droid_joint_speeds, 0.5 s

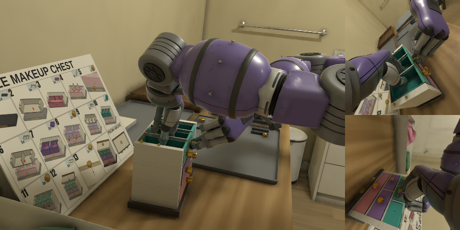R joints 113 18 -89 95 33 -38 -13, 622 128 135, 83 6 -55, -7 100 0, 2, tips 16 35 124, 16 58 126, 7 45 63, -10 43 56. L joints 118 21 -67 32 104 -83 -79, 686 156 135, 12 1 -99, -7 100 0, 4, tips 13 -36 124, 22 -55 126, 4 -55 126, -13 -56 122. Torso joints 334. Base. Camera 499 814 426, 24 -92 -32, -95 -28 9

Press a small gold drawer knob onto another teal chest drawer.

[-0.01, 0.00, 0.01, 0.03, -0.02, -0.03, 0.02, 1.00, 0.001, -0.002, 0.002, -0.001, 0.002, 0.002, 0.000, 0.000, 0.000, 0.000, 0.000, 0.000, 0.01, 0.00, 0.00, -0.01, 0.00, -0.01, 0.00, 1.00, 0.000, 0.000, 0.000, 0.000, 0.000, 0.000, 0.000, 0.000, 0.000, 0.000, 0.000, 0.000, 0.000, 0.000, 0.000, 0.000]
